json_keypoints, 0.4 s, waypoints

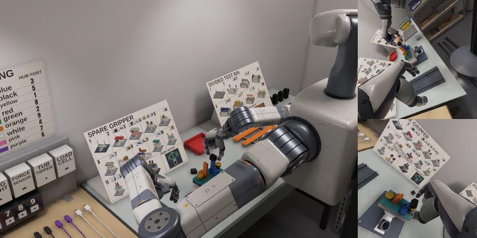R 481 -17 184, 0 0 -100, 100 4 0, 24, tips 15 20 124, 15 74 126, 6 44 74, -10 40 66, -22 39 59. L 415 297 168, 0 0 -100, -8 100 0, 67, tips 15 -6 124, 24 -88 126, 7 -88 126, -10 -40 66, -22 -39 59. Base. Camera -325 947 1059, 63 -60 -50, -69 -72 0
{"right": {"points": [481.4, -16.8, 304.2, 459.4, -17.6, 184.1, 503.5, -15.7, 184.2], "thumb": [14.9, 19.7, 124.3], "index": [15.1, 74.0, 125.5], "middle": [6.5, 43.5, 74.0], "ring": [-9.6, 40.1, 65.9], "little": [-21.6, 39.5, 58.5]}, "left": {"points": [415.4, 297.1, 288.1, 411.6, 340.5, 168.0, 419.0, 253.5, 168.1], "thumb": [15.0, -5.8, 124.3], "index": [24.0, -87.9, 125.5], "middle": [6.7, -88.1, 125.6], "ring": [-9.7, -40.5, 65.7], "little": [-21.7, -38.7, 59.3]}, "base": [0.0, 0.0, 0.000]}

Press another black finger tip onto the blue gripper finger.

{"right": {"points": [500.7, -15.3, 326.5, 479.0, -16.0, 206.5, 522.7, -14.5, 206.6], "thumb": [15.0, 19.1, 124.3], "index": [15.1, 73.7, 125.5], "middle": [6.5, 43.4, 73.9], "ring": [-9.6, 40.1, 66.1], "little": [-21.6, 39.6, 59.3]}, "left": {"points": [415.1, 297.1, 288.1, 411.4, 340.5, 168.1, 418.8, 253.5, 168.2], "thumb": [15.1, -5.9, 124.4], "index": [23.9, -88.3, 125.5], "middle": [6.6, -88.6, 125.6], "ring": [-9.8, -40.5, 65.9], "little": [-21.5, -38.7, 59.3]}}
